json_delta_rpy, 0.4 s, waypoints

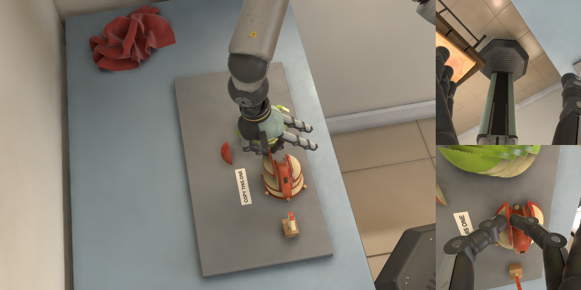R 242 -538 71, -11 11 -99, -68 72 16, 0, tips 0 -10 145, 23 92 138, 0 8 146, -23 92 138. L 485 -19 333, 0 0 -100, 0 -100 0, 126, tips 0 76 145, 23 -74 147, 0 -74 147, -23 -74 147. Base. Camera 883 -119 1270, -41 -36 -84, -57 82 -8

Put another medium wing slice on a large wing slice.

{"right": {"position": {"x": 1.4, "y": 0.2, "z": -6.7}, "thumb": {"thumb_x": 0.0, "thumb_y": 4.8, "thumb_z": -1.9}, "index": {"index_x": 0.0, "index_y": 1.5, "index_z": -1.1}, "middle": {"middle_x": 0.0, "middle_y": -7.6, "middle_z": -2.5}, "ring": {"ring_x": 0.0, "ring_y": 1.5, "ring_z": -1.1}}, "left": {"position": {"x": 0.3, "y": 0.2, "z": 0.3}, "rotation": {"roll": -0.1, "pitch": 0.0, "yaw": 0.0}}, "base": {"forward": -0.3, "left": 0.0, "turn_left": 0.0}}
